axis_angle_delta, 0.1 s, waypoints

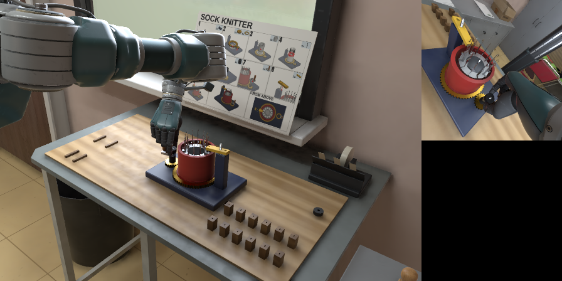R 505 -98 86, 1 0 -100, -96 -27 -1, 13, tips 17 28 125, 15 66 126, 6 45 70, -10 42 62, -21 41 57. Base. Camera -298 -619 636, 79 39 -48, 46 -89 4

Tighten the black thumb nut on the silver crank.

position: 0.0 0.0 0.0; rotation: 0.51 0.85 -0.13 0.4; gripper: 1.6; thumb: -0.1 -0.2 0.0; index: 0.1 0.3 0.0; middle: 0.0 0.0 -0.1; ring: 0.0 0.0 -0.1; little: 0.0 0.0 0.0
base: 0.0 0.0 0.0
